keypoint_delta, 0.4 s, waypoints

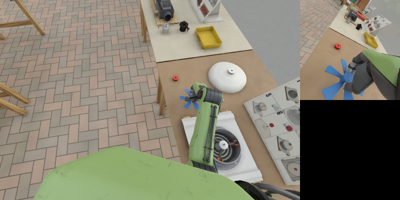R 231 684 370, 0 100 0, 13 0 99, 26, tips 15 25 124, 23 66 125, 6 66 125, -10 43 56. Base. Camera 767, 0 89 46, 100 0 0

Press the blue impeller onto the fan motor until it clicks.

R541439410494499515502500483t502525492i498488496m500489495r500500500 B500500500
